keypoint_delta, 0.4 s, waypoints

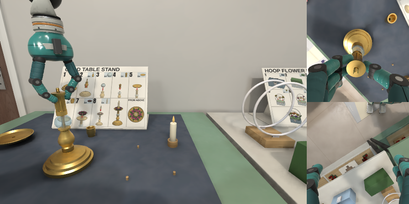R 422 -21 19, 0 100 0, -85 0 52, 126, tips 0 -75 146, 12 74 147, -12 74 147. L -242 82 366, -1 100 -1, 65 1 76, 15, tips 0 16 145, 12 -16 146, -12 -17 146. Base. Camera 292, 0 26 96, 100 0 0

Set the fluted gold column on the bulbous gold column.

R500501500500500500500500500 L498502500476500521527500482t500507500i500493500m500493500 B500500500
